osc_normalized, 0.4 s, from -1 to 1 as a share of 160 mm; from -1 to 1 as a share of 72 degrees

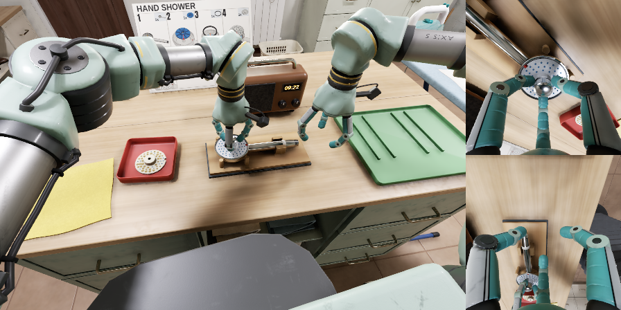R 443 -347 119, 0 0 -100, -81 59 0, 63, tips 0 -39 146, 34 20 146, -34 20 147. L 520 -131 77, 0 0 -100, -93 37 0, 32, tips 0 24 147, 21 -12 146, -20 -12 147. Base. Head -15 50. Camera 101 -23 532, 62 -16 -77, -26 -97 0

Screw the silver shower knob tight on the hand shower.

[0.000, 0.000, 0.000, 0.000, 0.000, 0.000, 0.12, 0.000, 0.000, 0.000, 0.000, 0.000, 0.000, 0.000, 0.000, 0.000, 0.000, 0.000, 0.000, 0.000, 0.000, 0.000, 0.37, 0.000, 0.030, 0.000, 0.017, -0.009, 0.000, -0.028, -0.015, -0.001, 0.000, 0.000, 0.000, 0.000, 0.000]
